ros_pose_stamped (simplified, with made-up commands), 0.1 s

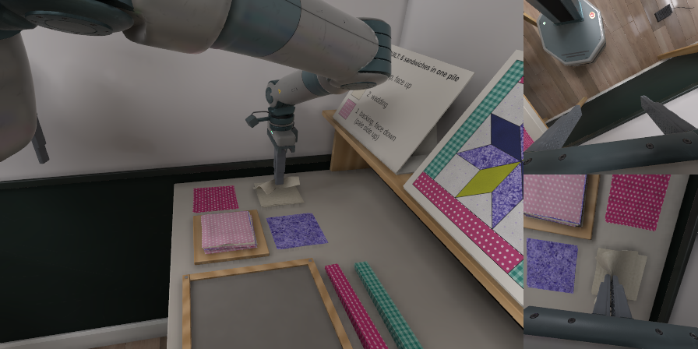R 649 -359 66, 0 0 -100, 93 36 0, 3. L 443 276 194, 0 0 -100, 0 100 0, 128. Base. Camera -222 -438 598, 85 13 -51, 15 -99 1
right_pose: {position: {x: 0.6485, y: -0.3592, z: 0.0663}, orientation: {x: 0.567, y: 0.824, z: -0.001, w: 0.000}}
right_gripper: {position: 0.0035}
left_pose: {position: {x: 0.4427, y: 0.2763, z: 0.1935}, orientation: {x: 0.000, y: -1.000, z: 0.000, w: 0.001}}
left_gripper: {position: 0.1280}
base: {forward: 0.0000, left: 0.0000, turn_left: 0.000}

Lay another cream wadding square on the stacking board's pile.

right_pose: {position: {x: 0.6574, y: -0.3571, z: 0.1132}, orientation: {x: 0.567, y: 0.824, z: -0.002, w: -0.001}}
right_gripper: {position: 0.0000}
left_pose: {position: {x: 0.4428, y: 0.2766, z: 0.1934}, orientation: {x: 0.000, y: -1.000, z: 0.000, w: 0.000}}
